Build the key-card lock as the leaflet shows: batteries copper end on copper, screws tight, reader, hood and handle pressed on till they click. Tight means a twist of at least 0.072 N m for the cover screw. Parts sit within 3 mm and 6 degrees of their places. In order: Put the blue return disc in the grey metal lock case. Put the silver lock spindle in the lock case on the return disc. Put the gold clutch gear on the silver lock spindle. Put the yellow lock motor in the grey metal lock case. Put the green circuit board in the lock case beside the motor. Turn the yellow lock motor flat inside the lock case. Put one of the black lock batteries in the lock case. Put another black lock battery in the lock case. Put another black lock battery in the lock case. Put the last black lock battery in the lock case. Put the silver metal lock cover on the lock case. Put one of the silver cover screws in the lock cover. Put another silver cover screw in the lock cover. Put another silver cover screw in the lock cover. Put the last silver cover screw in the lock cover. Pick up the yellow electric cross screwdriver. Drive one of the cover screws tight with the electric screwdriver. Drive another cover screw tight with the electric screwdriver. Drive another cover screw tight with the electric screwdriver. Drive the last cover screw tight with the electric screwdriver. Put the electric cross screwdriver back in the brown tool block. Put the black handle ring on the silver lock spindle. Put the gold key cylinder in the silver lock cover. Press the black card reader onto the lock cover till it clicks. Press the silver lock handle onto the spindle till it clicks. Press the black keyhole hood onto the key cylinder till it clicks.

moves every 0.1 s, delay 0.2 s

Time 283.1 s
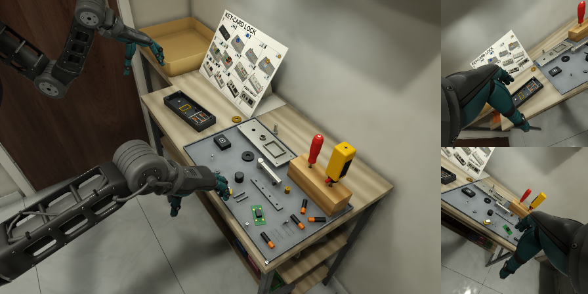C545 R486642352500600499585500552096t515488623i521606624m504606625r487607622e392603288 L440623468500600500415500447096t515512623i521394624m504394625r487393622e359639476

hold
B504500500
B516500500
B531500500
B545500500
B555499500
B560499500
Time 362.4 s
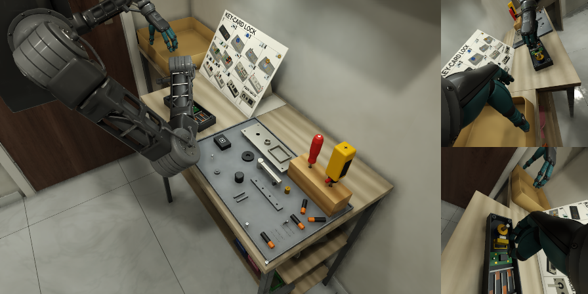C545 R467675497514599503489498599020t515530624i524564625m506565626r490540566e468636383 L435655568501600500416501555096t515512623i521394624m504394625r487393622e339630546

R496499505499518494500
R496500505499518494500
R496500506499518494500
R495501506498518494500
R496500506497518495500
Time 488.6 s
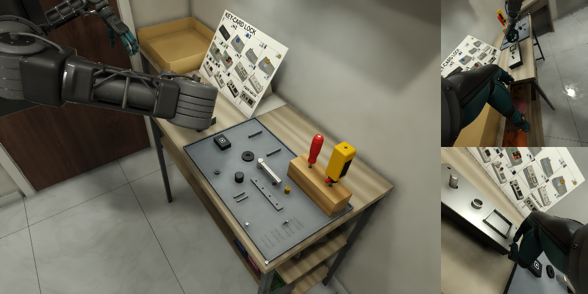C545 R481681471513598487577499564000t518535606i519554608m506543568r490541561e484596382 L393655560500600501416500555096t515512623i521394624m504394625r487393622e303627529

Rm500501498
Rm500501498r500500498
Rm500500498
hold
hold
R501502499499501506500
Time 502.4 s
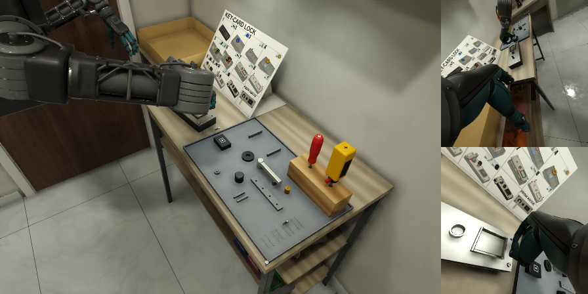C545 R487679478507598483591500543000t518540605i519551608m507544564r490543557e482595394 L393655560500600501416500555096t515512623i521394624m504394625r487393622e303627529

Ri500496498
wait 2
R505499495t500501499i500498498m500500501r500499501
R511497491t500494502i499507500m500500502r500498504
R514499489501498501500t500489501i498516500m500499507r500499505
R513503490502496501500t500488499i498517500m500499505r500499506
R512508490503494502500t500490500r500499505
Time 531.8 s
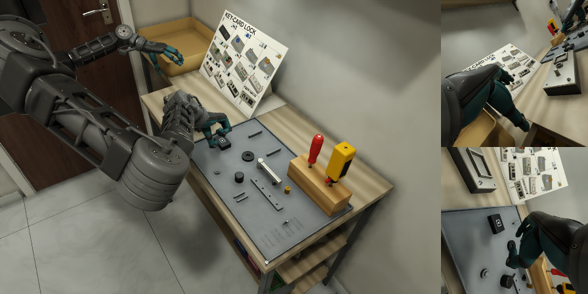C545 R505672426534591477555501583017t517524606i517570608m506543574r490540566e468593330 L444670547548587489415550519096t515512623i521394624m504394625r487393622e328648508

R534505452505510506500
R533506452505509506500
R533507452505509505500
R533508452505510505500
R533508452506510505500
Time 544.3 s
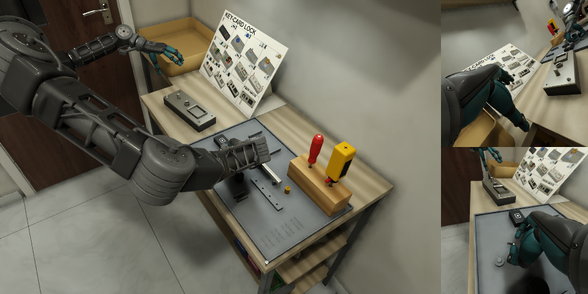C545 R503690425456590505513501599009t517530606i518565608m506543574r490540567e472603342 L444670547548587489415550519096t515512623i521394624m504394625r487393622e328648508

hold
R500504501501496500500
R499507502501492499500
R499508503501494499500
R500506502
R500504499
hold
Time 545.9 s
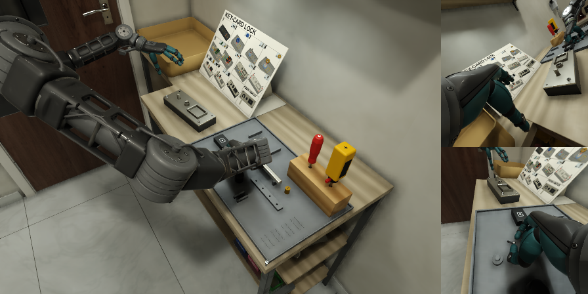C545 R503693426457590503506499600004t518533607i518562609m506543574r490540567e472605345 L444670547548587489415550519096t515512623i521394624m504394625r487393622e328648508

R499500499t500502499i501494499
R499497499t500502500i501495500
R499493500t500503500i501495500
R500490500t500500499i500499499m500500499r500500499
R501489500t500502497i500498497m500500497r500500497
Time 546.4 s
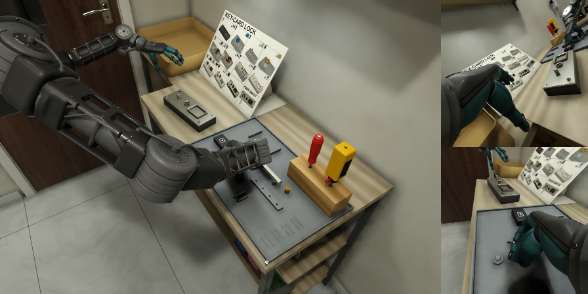C545 R502692426457590503506500600000t518535607i519555609m506543574r490540567e472604344 L444670547548587489415550519096t515512623i521394624m504394625r487393622e328648508

R501490500
R500494500t500504498i500496498m500500497r500500497
R500498500t500503499m500500497r500500497
Rt500502500i500497499m500500497r500500497
Rm500500497r500501498
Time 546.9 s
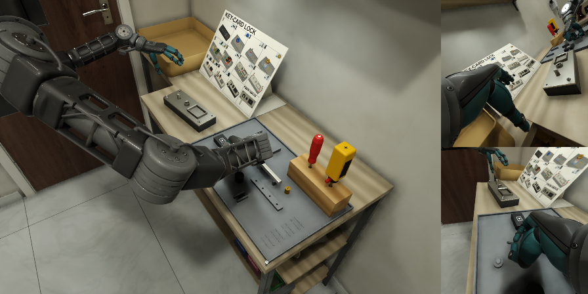C545 R503688426457590503506500600000t518535606i519555608m507543571r490540563e472603343 L444670547548587489415550519096t515512623i521394624m504394625r487393622e328648508

hold
hold
hold
R492486516500499495500e503489497 L482490505501504505500
R484472532500499489500e505481495 L464480510503507510500
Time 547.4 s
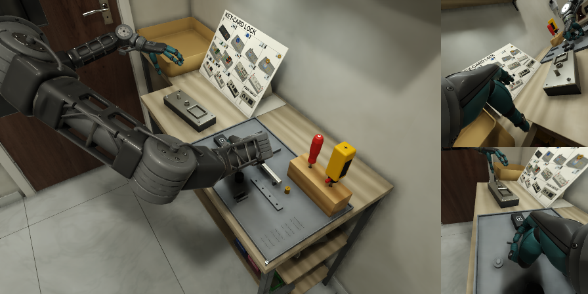C545 R503688426457590503506500600000t518535606i519554608m507543567r490541560e472603343 L444670547548587489415550519096t515512623i521394624m504394625r487393622e328648508

R480466542500499487500 L455476514504509513500e475483525
R479468541499499487500 L455479513504510514500e477483526
R480471540499499486500 L455482512505510514500e477481525
R479475542500499485500 L453484513505510514500
R477483545500499485500 L451487513506510514500
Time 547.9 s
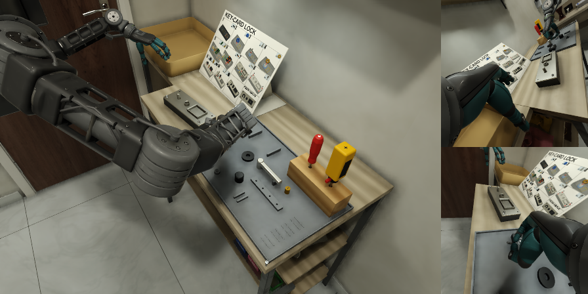C545 R495674443476597501504500600000t518535606i519554608m507543567r490541560e476594343 L425661552530595489411531533096t515512623i521394624m504394625r487393622e316640520

R477490547500499485500 L451490513506511513500
R477496548500498484500 L452494512507511513500
R476499548500498483500 L455497512507510512500
R475499549500499482500t501503499m500500501 L471498507504506508500
R476499550501499482500t501504498m500501500 L489499503
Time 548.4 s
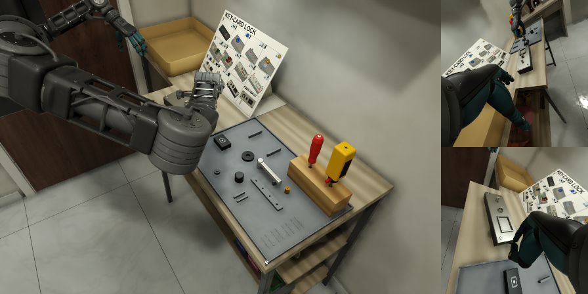C545 R484668467503600500501500600000t518535606i519554608m507543567r490541560e481596359 L399656559505600498414505551096t515512623i521394624m504394625r487393622e304628528

R477500550501499482500i501496498m500501499r500500499e499518552
R478502549500499483500t500505498m500501498r500501498e496516555 L501500500500500501500
R477505549500499483500m500500498e490517556
R476508549501499483500r500501498e485518556
R476511548501499483500m500500499e480516556
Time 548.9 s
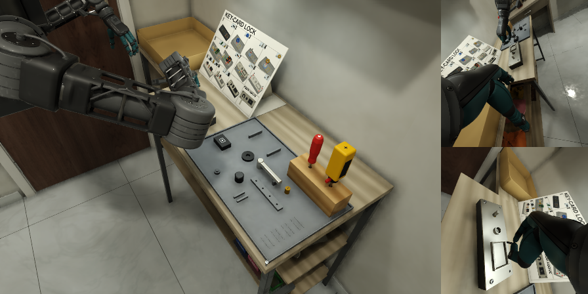C545 R472669496536593500500500600000t518535606i519554608m507545566r490542559e480606386 L394655560500600500416499555096t515512623i521394624m504394625r487393622e302627529

R477514547501499483500e475515555
R479516544500499484500
R482517537500499486500
R490515522500499491500
R497512507
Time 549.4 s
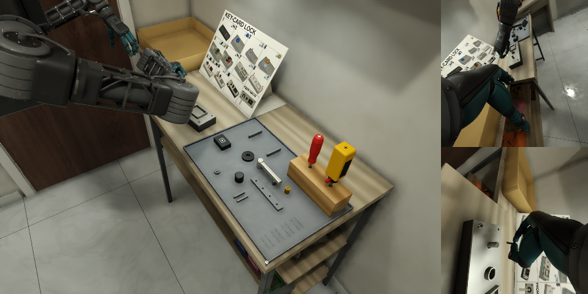C545 R462674518559581501498499600000t518535607i519554608m507545565r490543557e466613413 L393655560499600500416499555096t515512623i521394624m504394625r487393622e303627529

R502507499t501504498
R502503499t500503499i500497499m500500501r500499501
Rm500500502r500499502
hold
Rt501503498r500500502
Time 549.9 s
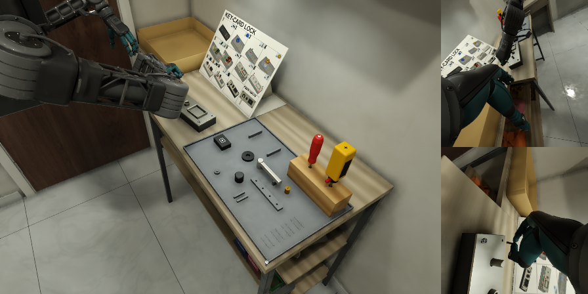C545 R461678522563577502498500600000t518535607i519554608m507544565r490542558e464615416 L394655560500600500416500555096t515512623i521394624m504394625r487393622e302627529

hold
hold
R498504501501500497500m500499501
R497507502501500494500
R496506502501500494500
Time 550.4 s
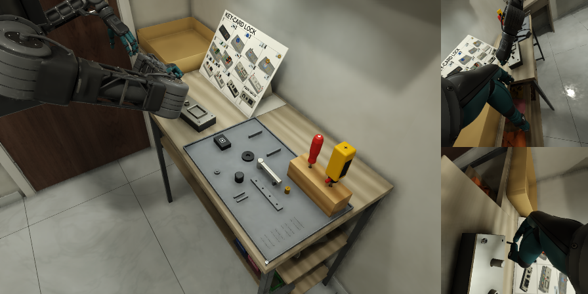C545 R461678522564577502498499600000t518535606i519554609m507544567r490542560e463615416 L394655560500600500416500555096t515512623i521394624m504394625r487393622e302627529

R498504501501500496500
hold
hold
hold
hold
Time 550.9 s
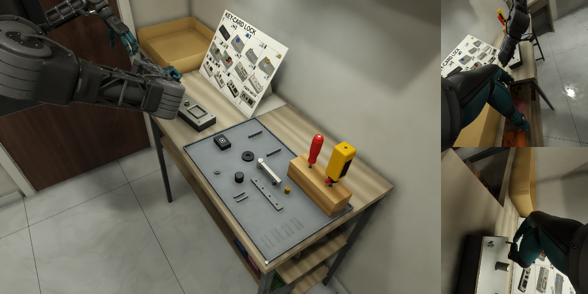C545 R460681522569572503498498600000t518535606i519554609m507543568r490542560e461617417 L394655560500600500416500555096t515512623i521394624m504394625r487393622e302627529

hold
R500500500
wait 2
R500502500500500499500
R499503500501500497500
R498504500502500492500
R496503499503500487500e493503506
R496502499504500485500
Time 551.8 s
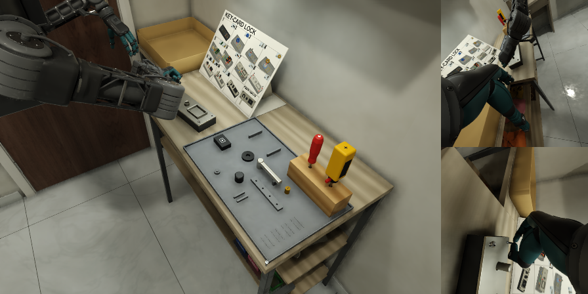C545 R460682522575566504497497600000t518535606i519554609m507543568r490542560e460618418 L394655560500600500416500555096t515512623i521394624m504394625r487393622e302627529

R497502499504499485500t500502499i501497497
R497503499503499489500 L500500500
R498503500502500493500e492508501
R499502500
R499501500500500499500
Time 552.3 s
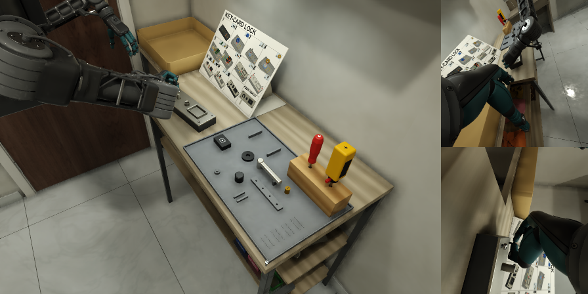C545 R459682522586551508496492600000t518535607i519554607m507543568r490542560e456621420 L393656560500600500416500555096t515512623i521394624m504394625r487393622e302627529

hold
hold
R500500500
hold
Ri500498500
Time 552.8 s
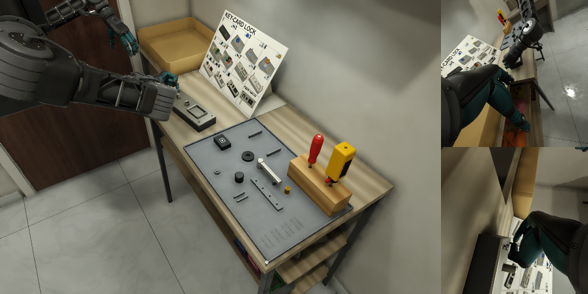C545 R458682522586550508496492600000t518535607i519554607m507543568r490542560e455621420 L393656560500600500416500555096t515512623i521394624m504394625r487393622e302627529

Rt500501500i500499500
Rt500499500i500501500
Rt500496500i500503499
Rt500494500i500506500
Ri499509500m500500503r500499503
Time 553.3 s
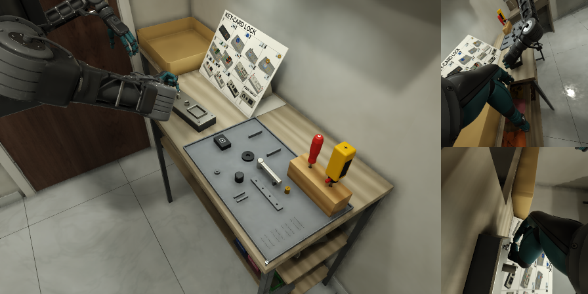C545 R458682522586550508496492600001t518534607i519555607m507543568r490542560e455621420 L393656560500600500416500555096t515512623i521394624m504394625r487393622e302627529

Rm500500505r500499504
Rm500500505r500499504
R500499500t499500500
R500490500m499500502r500500502
R500481500
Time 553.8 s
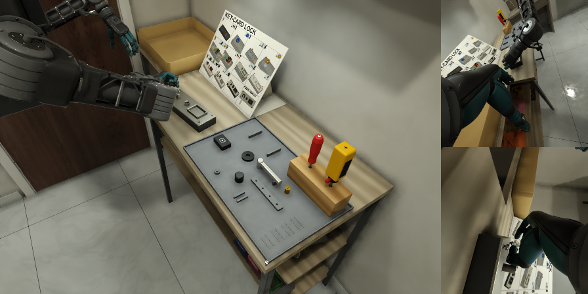C545 R458682522586550508496492600010t518529607i518564607m507543573r490540565e455621420 L393656560500600500416500555096t515512623i521394624m504394625r487393622e302627529

R501482500r500500501
R501488500
R500494500
hold
hold
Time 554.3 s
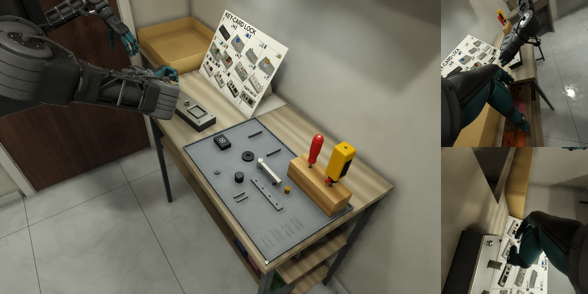C545 R459675522586550508496492600009t517529607i518564607m506543574r490540566e458619419 L393656560500600500416500555096t515512623i521394624m504394625r487393622e302627529

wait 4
R508494480500508502500 L508500488
R515489461500515505500 L516499476
R520489450500518507500e517501472 L520499469500500499500
R520491451501519507500e515500472 L518499472
R520492452502519506500e512502471 L511499483
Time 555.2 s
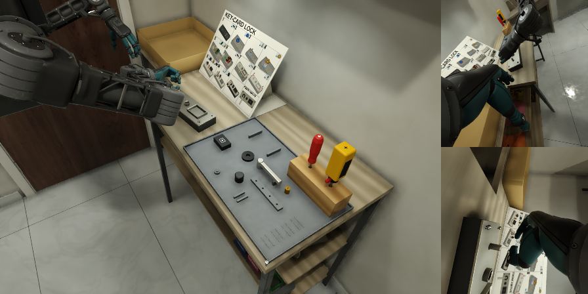C545 R463672508583555494513492599009t517529607i518564607m506543574r490540566e463620411 L399655552500600500416500555096t515512623i521394624m504394625r487393622e304628528

R520495451502519506500e510504469
R520497450503519506500e509504468
R520498451503519506500e507504467
R520499451503519506500e506503466
R520499451504519505500e505502466
